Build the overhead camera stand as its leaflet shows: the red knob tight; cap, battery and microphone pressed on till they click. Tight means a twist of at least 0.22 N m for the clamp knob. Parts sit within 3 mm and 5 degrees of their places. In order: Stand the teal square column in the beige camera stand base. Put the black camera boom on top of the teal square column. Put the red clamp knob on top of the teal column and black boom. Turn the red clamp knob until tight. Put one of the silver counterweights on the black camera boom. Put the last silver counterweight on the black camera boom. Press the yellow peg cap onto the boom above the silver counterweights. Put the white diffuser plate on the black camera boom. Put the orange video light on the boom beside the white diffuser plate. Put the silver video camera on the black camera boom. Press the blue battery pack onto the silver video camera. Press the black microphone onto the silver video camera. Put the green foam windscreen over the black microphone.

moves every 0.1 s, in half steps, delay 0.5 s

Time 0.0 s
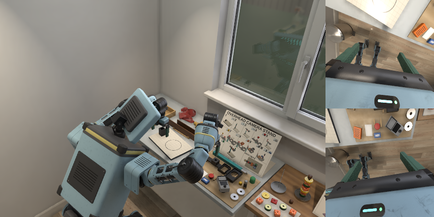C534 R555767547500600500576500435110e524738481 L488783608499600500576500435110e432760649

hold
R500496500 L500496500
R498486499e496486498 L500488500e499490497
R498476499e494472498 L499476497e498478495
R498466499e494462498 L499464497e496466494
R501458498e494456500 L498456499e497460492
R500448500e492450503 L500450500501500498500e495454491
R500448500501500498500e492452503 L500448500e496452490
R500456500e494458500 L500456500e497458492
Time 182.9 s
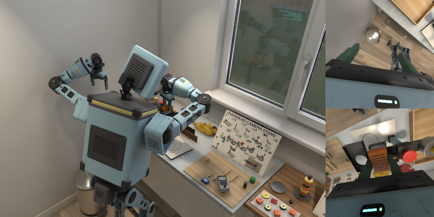C534 R501767656501600499444501583045e555725604 L379745692499600500588501452110e318723661

R500506500
R500508500
R500510500e501496498
R500510500e501496498
R500510500
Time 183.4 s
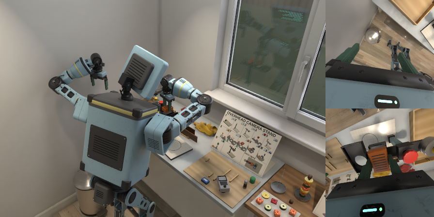C534 R501768656500600500444500583045e555726603 L379745692499600500588501452110e318723661

R500510500
R501508498
R501506498
R500504500
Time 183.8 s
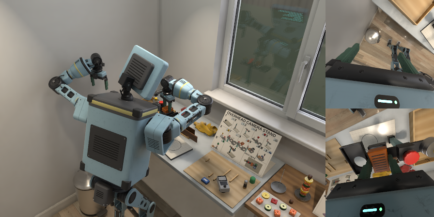C534 R501769656499600500444500583045e556726603 L379745692499600500588501452110e318724661

R500504500
R500504500
R500506500
hold
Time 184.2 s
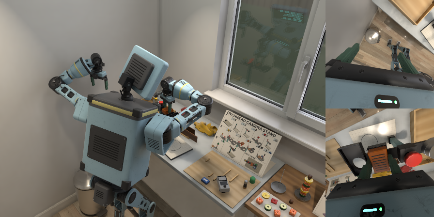C534 R501772656499600500444500583045e556727603 L379745692499600500588501452110e318724661

hold
hold
R500504500500500500515
R500504500502500501513
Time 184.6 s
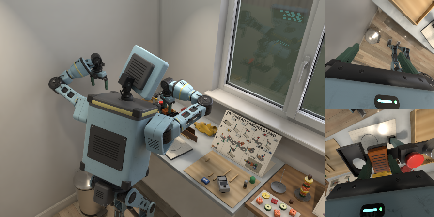C534 R501772656499600500444500583045e556727603 L379745692499600500588501452110e318724661

hold
hold
hold
hold
R499482502
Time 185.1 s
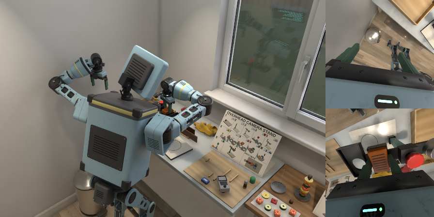C534 R501773656499600500444500583059e556728603 L379745692499600500588501452110e318724661

R500462500500502500500
R506440492500508500500
R514426480498514499500
R532438457498520499500
R548462433500528500520e542478435
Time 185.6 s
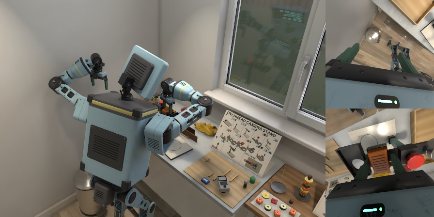C534 R501773656499600500444499583058e556727603 L379745692499600500588501452110e318724661

R558490423500532500500
R559512421500534500500
R556524425500534500500
R553528430500534500500
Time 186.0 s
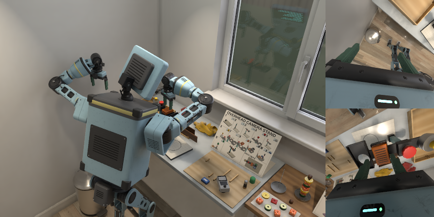C534 R504759653499600500450500587058e558721598 L379745692499600500588501452110e318724661

R551530433497536501500
R550532437497536501500e524516415
R550534442500534500500
R548532443500534500500
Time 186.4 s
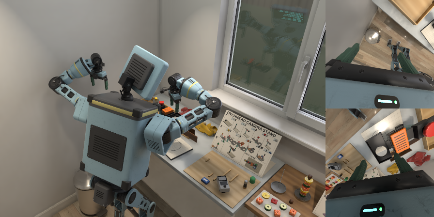C534 R516758636499600501473499596078e569722579 L379745692499600500588501452110e318724661

R547534442498534499500
R548532443498536499500
R547532445500536500500
R547532445500534500500
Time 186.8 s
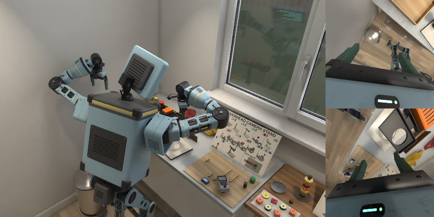C534 R527765622499600501500499600078e575726560 L379745692499600500588501452110e318724661

R547532445498534499500
R548532443498534499500
R547530442500534500500
R546530440500536500500
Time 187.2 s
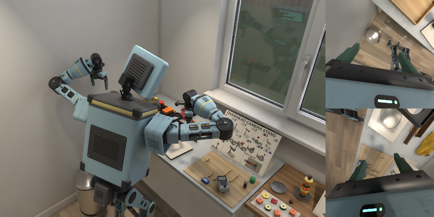C534 R538772609500600501527500596078e576731541 L379745692499600500588501452110e318724661

R545532438500536500500
R543534437500534500500
R543534437498534499500e462510428
R542532435498536499500e457508432
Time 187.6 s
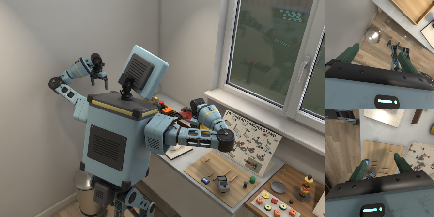C534 R548780596500600500552500586078e572735522 L379745692499600500588501452110e318724661

R541532433500536500500e453506434
R540534431500534500500e451502437
R541538429498534499500e452500446
R544538428498534499500e453496451
